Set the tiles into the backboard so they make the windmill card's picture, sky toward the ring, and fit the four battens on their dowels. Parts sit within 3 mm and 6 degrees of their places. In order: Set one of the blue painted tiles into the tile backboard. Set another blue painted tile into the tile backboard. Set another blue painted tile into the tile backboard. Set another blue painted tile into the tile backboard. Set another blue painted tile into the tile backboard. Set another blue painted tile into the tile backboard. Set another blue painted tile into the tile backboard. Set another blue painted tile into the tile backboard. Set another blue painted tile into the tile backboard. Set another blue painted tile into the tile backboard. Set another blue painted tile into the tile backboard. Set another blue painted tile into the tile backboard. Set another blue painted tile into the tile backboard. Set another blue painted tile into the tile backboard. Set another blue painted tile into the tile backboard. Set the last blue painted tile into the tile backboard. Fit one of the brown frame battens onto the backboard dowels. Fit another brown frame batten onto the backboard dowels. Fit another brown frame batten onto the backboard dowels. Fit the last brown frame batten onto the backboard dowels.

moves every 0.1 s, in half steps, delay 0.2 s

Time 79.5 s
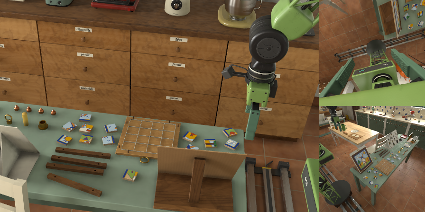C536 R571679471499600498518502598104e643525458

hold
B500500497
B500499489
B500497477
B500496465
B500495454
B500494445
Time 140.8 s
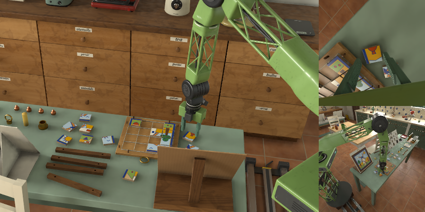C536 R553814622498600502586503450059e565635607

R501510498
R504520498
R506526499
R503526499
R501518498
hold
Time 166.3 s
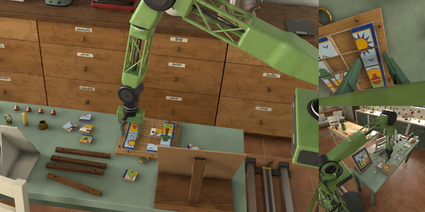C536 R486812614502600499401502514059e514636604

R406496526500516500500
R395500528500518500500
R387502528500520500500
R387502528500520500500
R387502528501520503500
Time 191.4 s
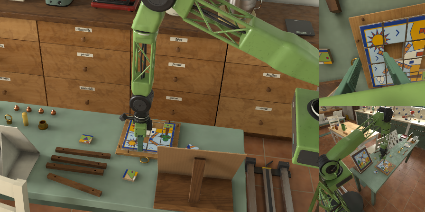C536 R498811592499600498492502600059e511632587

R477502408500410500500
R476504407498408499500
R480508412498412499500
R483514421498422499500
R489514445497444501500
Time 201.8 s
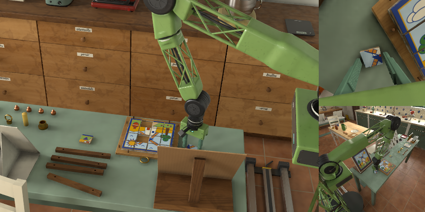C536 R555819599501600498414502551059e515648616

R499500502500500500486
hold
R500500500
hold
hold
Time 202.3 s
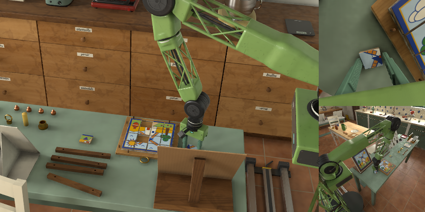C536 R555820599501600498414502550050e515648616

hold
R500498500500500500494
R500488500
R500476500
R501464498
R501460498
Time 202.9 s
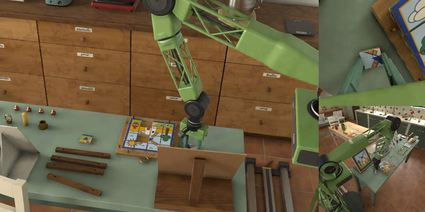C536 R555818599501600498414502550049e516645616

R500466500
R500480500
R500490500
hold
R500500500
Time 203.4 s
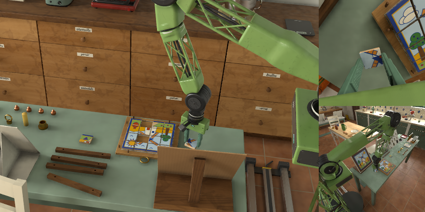C536 R555810599501600498414502550049e518637615

hold
hold
hold
R496500502500506500500
R491500503500516500500
R475500505500536500500
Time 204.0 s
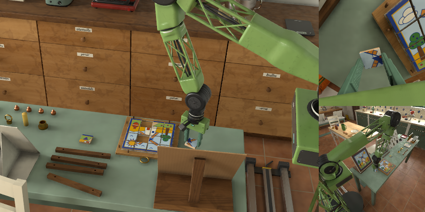C536 R555810599501600498414502551049e518637615

R459500507500556500500
R450498510500570500500
R449498512500576500500
R447498510500578500500
R445500511500580500500
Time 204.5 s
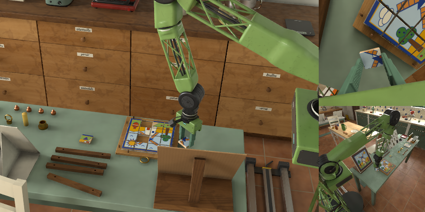C536 R545810601501600498446502584049e518633612

R445500511500582500500
R446500512500582500500
R448500513502582501500
R448500513502580501500
R446500512500578500500
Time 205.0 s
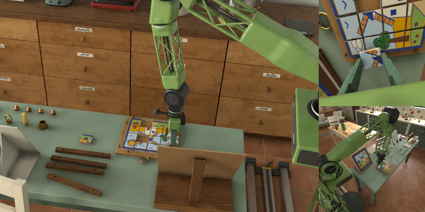C536 R530810604499600498519502598049e518630609

R445500514499578502500
R445500514499578502500
R449500512500578500500
R452502511500574500500
R454502510500568500500
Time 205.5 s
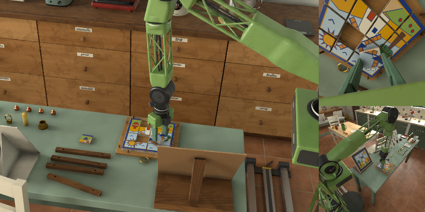C536 R516810607498600499580502560049e518630607

R453502512500566500500
R454506510499566502500
R461510508501556503500
R472508506502536501500
R486504503500518500500
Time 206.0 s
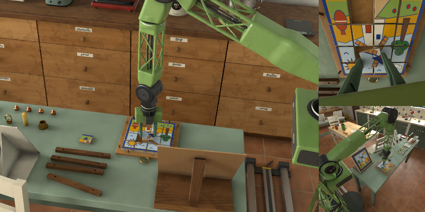C536 R503811611498600500600502500049e516632606

R494502501
hold
R500502500
hold
R500500500501502498500
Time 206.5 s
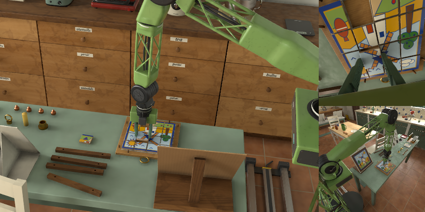C536 R500812611498600501599502488049e516633606

hold
hold
hold
R500504500
R499506502
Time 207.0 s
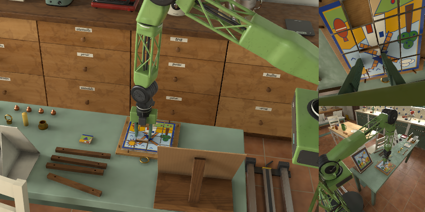C536 R500813611498600501599502487049e516634606

R499510502
R500510500
R500510500
R500506500
R500504500
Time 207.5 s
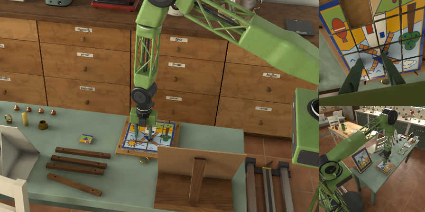C536 R500815611498600501599502487049e515636606

R500502500500500500514
R498502499500500500505
hold
hold
hold
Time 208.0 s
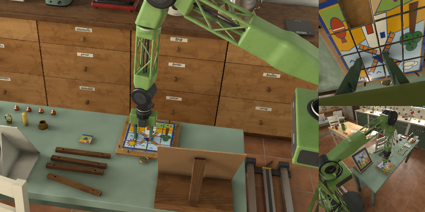C536 R500815611498600501599502487054e515636606

hold
R500496500
R500488500500498500500
R493482500500494500500
R480480501500486500505
R451484501500468500500
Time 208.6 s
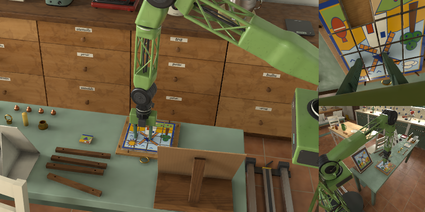C536 R500814611498600501599502488054e515635606

R423490499500448500500
R397498499500430500500
R383502499500420500500
R379502498500416500500
R379502501500416500500
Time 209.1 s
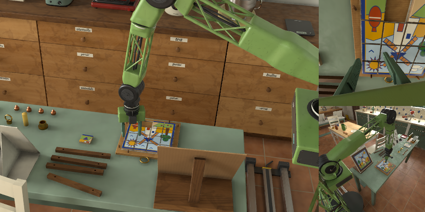C536 R481811611498600500595502532059e513637600

R377504504499416502500
R380506504499418502500
R393510501499426502500
R412512499501436503500
R442508500501458503500
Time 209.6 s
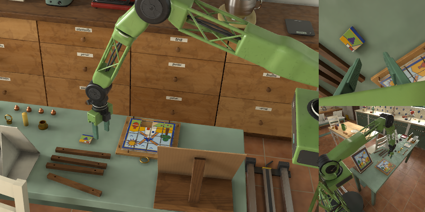C536 R449812611499600498545502589059e506651595

R471506500502478501500
R490502501
hold
R500502500
hold
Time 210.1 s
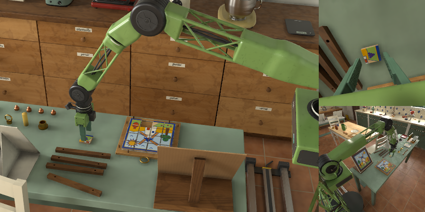C536 R438814611499600498519502598059e504656594

hold
R498510499
R498520499
R500526500
R502524501
R500516500
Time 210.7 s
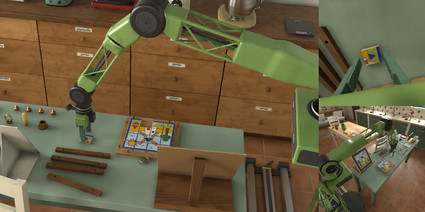C536 R438817611499600499519502598059e504659594

R498508499
hold
R503500499500500500486
hold
R500500500
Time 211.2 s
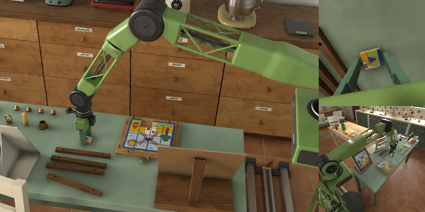C536 R438820611499600499519502598059e503661594

hold
R500498500
R500488500500500500494
R500476500
R500464500
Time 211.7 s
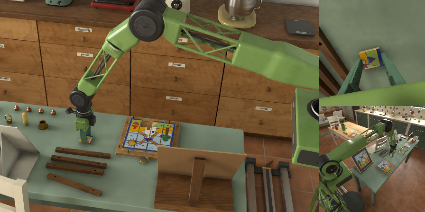C536 R438819611499600499519502598049e504661594

R500460500
R499468502
R497480501
R498490499
R500496500
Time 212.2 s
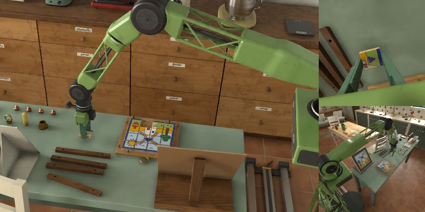C536 R438811611499600499519502598049e505654593

hold
hold
R506500502
R517500507
R543498519500498500500
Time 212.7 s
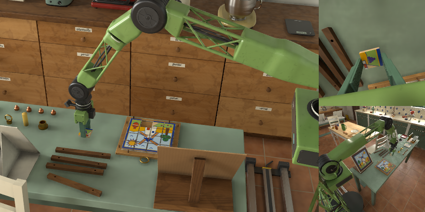C536 R438810611499600499519502598049e505653594

R567498530
R590496538498498499500
R602496542498498499500
R606498542500496500500
R605498544
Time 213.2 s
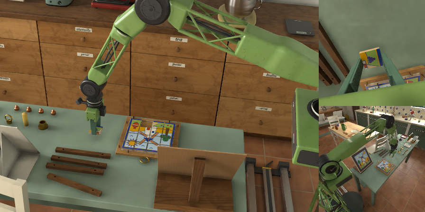C536 R454810618499600498517502598049e511644602

R606498542499498497500
R609500542499496497500
R608502541
R606504540500498500500
R595508535500498500500
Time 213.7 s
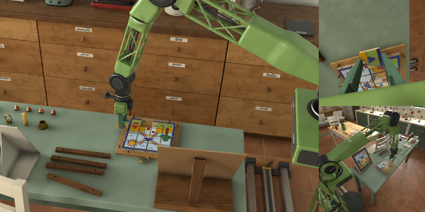C536 R484810629499600498514502599049e519635616

R579510529500498500500
R553510518
R529508510
hold
R502504501
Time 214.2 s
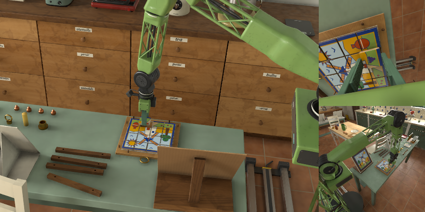C536 R504812637499600498513502599049e525634627

R500502500
R500500500500498500500
hold
hold
R500504500
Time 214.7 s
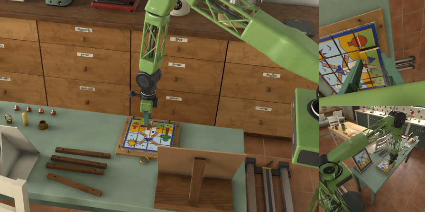C536 R505813637499600498512502599049e525635627

R500508500
R499510502
R499510502
R502510501
R502508501
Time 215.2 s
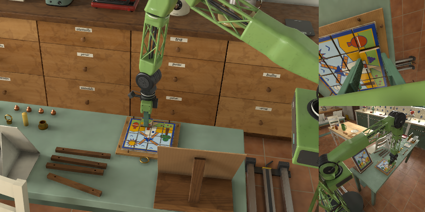C536 R505814637499600498512502599049e524636627

R500504500
R498502499500502500514
R498502499500502500505
hold
hold
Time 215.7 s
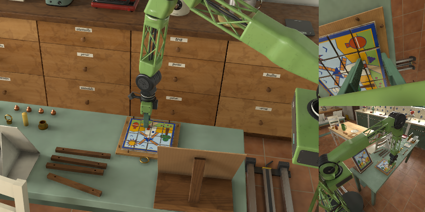C536 R505815637499600498513502599056e524637628

hold
hold
R500496500
R500492500
R494486494
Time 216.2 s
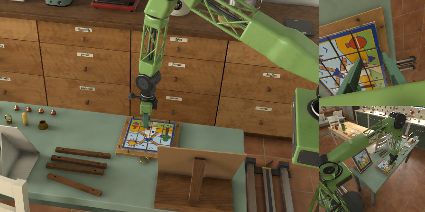C536 R505815637499600498513502599054e524637627

R486482486500500500478
R463486468
R441490451
R419498434
R407502426
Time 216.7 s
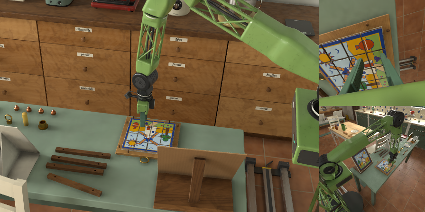C536 R497812631499600498513502599032e521635620

R402502423
R402502423
R405500419500500500500
R406500418
R405498415
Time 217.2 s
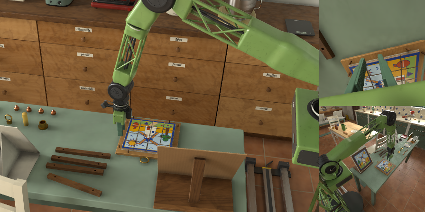C536 R472812610499600498513502599032e511640599

R407500416
R416502424
R430504439
R455502463
R476502482
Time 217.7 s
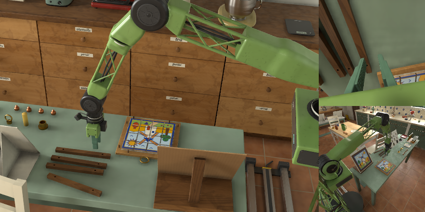C536 R449812589500600498513502599032e504647580

R492502494
R498504499
R500504500
hold
R500500500
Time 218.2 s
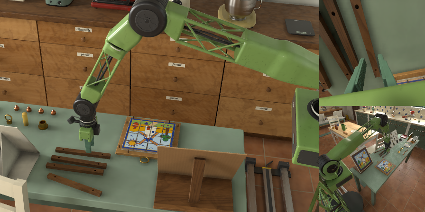C536 R446813587499600498513502599032e503649578

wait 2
R498512499
R498524499
R498530499
R498526499
R500518500
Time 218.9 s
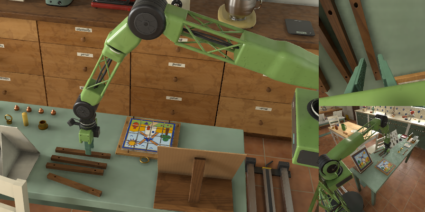C536 R445817587499600498513502599032e502653578

R498510499
hold
hold
R500500500500500500477
hold
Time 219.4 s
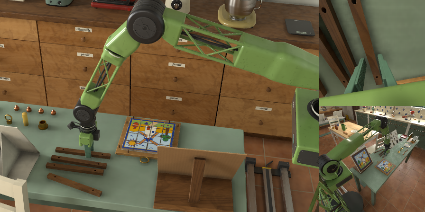C536 R445820587499600498513502599032e502655578

hold
hold
hold
hold
R500496500
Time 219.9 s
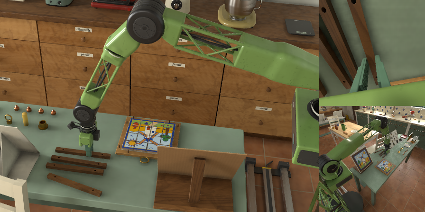C536 R445820587499600498513502599018e502655578

R500486500
R499474502
R500464500
R502460501
R503466499
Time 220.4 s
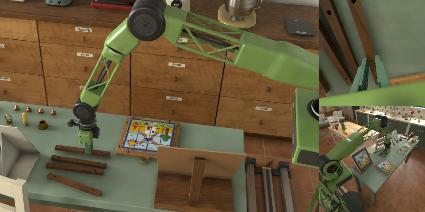C536 R445815587499600498513502599018e503651578

R500478500
R500490500
hold
hold
hold
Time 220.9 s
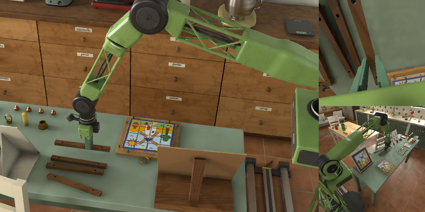C536 R445810587499600498513502599018e504646578

R504500505
R514500512
R533500529
R554500546
R572500558
R583500563
